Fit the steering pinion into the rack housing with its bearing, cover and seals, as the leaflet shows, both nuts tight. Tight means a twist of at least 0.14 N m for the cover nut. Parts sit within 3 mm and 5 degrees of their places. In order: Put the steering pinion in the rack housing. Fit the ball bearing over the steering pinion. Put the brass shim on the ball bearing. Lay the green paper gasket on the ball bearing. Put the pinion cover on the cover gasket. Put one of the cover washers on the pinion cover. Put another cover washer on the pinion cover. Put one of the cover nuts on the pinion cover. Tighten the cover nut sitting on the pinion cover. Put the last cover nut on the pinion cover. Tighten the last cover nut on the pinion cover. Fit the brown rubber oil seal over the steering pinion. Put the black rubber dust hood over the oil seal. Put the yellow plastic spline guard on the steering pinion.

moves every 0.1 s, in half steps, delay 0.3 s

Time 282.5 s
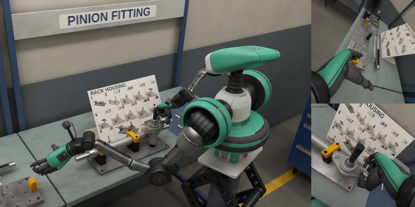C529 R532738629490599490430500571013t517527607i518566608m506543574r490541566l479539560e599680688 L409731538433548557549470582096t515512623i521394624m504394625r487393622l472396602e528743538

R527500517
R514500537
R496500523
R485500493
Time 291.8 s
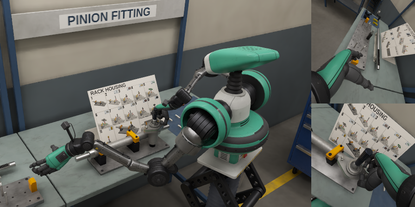C529 R529738626490599491430500571012t517527606i518566608m506543574r490541566l479539560e595680685 L409732538433548557549470582096t515512623i521394624m504394625r487393622l472396602e528743538

R484500493
R474500475e467496481
R472500474
R495500482
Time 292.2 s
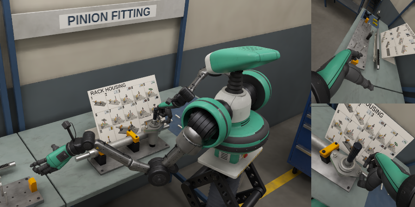C529 R532738630490599491430500571013t517527606i518566608m506543574r490541566l479539560e600680688 L409731538433548557549470582096t515512623i521394624m504394625r487393622l472396602e528743538

R521500492t501501500
R527498517
R515498540
R497500525t499500500
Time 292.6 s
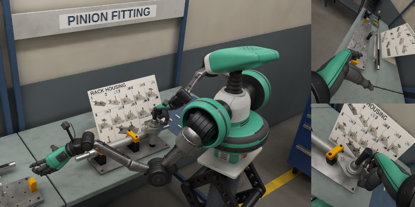C529 R529739626490599491430500571013t517527606i518566608m506543574r490541566l479539560e595680685 L409732538433548557548470582096t515512623i521394624m504394625r487393622l472396602e528743538

R484500493
R472500474
R470500473t503501500e467494481
R495500482t503501499
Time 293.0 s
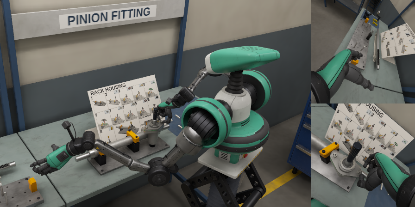C529 R532738631490599491430500571013t517527607i518566608m506543574r490541566l479539560e600680688 L409731538433548557549470582096t515512623i521394624m504394625r487393622l472396602e528743538

R523500493
R529500518
R515500540
R496500524t499500500
